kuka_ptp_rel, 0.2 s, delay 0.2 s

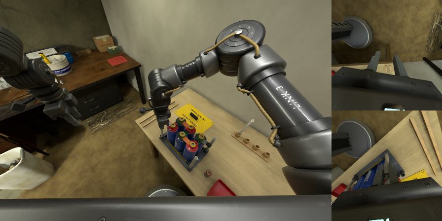R joints 106 -6 -118 97 -59 12 -92, 458 19 157, 0 0 -100, 97 26 0, 13. L joints 133 55 -124 129 -77 20 -88, 404 370 298, 0 0 -100, 92 38 0, 37. Torso joints 801. Base. Camera 128 -1 673, 65 -1 -76, -1 -100 0

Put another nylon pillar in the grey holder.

R: GRIP(26.8)
